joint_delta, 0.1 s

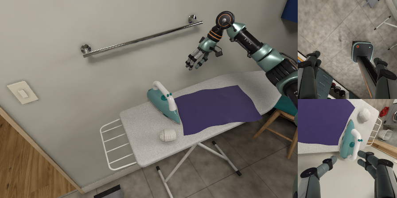R joints 37 78 76 -88 99 113, 492 -594 1137, 45 27 -85, 40 79 46, 50, tips 0 -34 146, 12 33 147, -12 33 147. L joints 13 121 139 -59 76 -48, 314 325 1083, 0 0 -100, 0 -100 0, 126, tips 0 75 145, 12 -74 147, -12 -74 147. Torso joints 659. Camera 352 158 1635, 36 -64 -68, -92 -39 -11

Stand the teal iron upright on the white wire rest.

R562420447435516521499t500500500i500500500m500500500 L499497501498501502500
